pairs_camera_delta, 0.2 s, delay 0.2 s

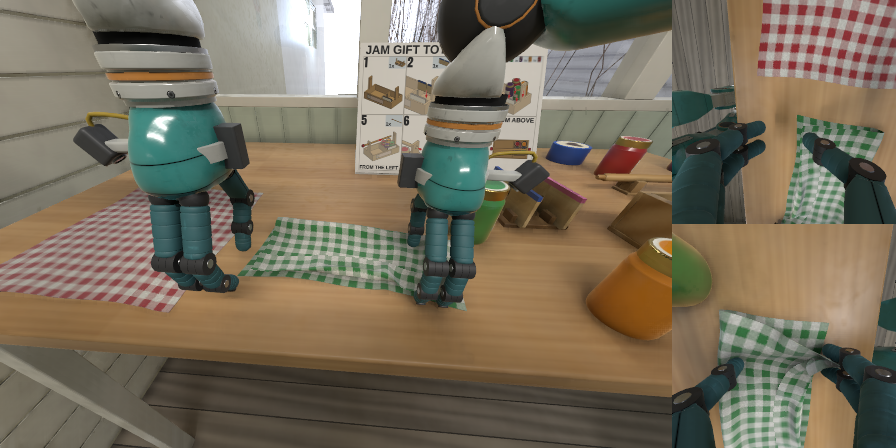R 109 48 280, 0 84 54, -9 53 -84, 85, tips 0 -53 146, 12 49 147, -12 48 147. L -113 35 240, 0 82 57, 9 -57 82, 40, tips 0 29 146, 12 -28 147, -12 -28 147. Base. Head 5 35. Camera 219, 0 -82 -57

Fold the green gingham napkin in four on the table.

R: position x=-1 y=+7 z=-8 rotation rx=-0.2 ry=+0.0 rz=+0.0 grip=+27 thumb thumb_x=+0 thumb_y=-16 thumb_z=-2 index index_x=+0 index_y=+11 index_z=-1 middle middle_x=+0 middle_y=+17 middle_z=-1 | L: position x=+0 y=+0 z=+0 grip=+1 thumb thumb_x=+0 thumb_y=+0 thumb_z=+0 index index_x=+0 index_y=+0 index_z=+0 middle middle_x=+0 middle_y=+0 middle_z=+0
